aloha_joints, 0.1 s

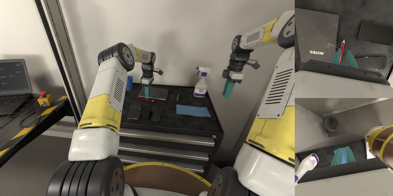R joints 24 35 19 78 -22 68 -90, 660 -311 165, 0 0 -100, -100 0 0, 18. L joints 5 61 18 54 -26 69 -86, 775 129 47, 0 0 -100, -98 19 0, 22. Camera -46 12 572, 83 12 -55, 15 -99 0
[0.082, 1.056, 0.313, 0.946, -0.461, 1.211, -1.507, 0.20, 0.422, 0.614, 0.338, 1.369, -0.382, 1.183, -1.567, 0.17]

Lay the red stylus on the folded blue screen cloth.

[0.096, 1.079, 0.310, 0.911, -0.461, 1.219, -1.524, 0.17, 0.422, 0.615, 0.338, 1.369, -0.382, 1.183, -1.567, 0.17]
